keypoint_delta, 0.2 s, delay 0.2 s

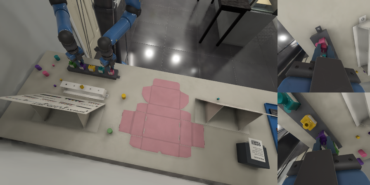R -369 740 578, 0 100 1, -63 0 -77, 22. L -156 739 541, 0 100 0, -72 0 -69, 21. Base. Camera 827, 5 90 44, 100 -6 0

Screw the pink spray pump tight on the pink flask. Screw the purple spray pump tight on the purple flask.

R501500501506501464495501533 L501500500498501535502500465 B500500500
